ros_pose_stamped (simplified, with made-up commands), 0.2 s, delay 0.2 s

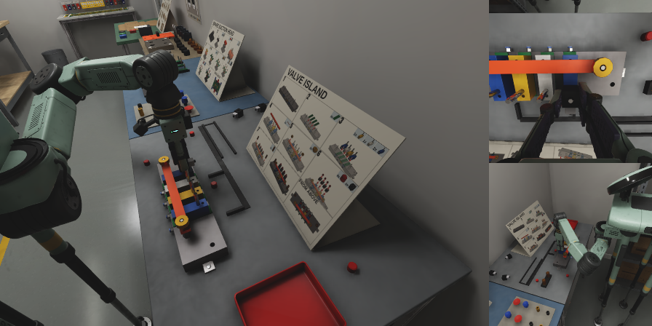R 512 93 100, 0 1 -100, 1 100 1, 25. Base. Camera 481 -460 517, 27 72 -64, 91 -40 -6
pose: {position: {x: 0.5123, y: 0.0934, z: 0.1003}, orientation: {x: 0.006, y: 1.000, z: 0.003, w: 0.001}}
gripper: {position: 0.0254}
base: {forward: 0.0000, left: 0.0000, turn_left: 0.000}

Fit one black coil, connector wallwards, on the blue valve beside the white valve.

pose: {position: {x: 0.5124, y: 0.0935, z: 0.0923}, orientation: {x: 0.006, y: 1.000, z: 0.003, w: 0.001}}
gripper: {position: 0.0218}
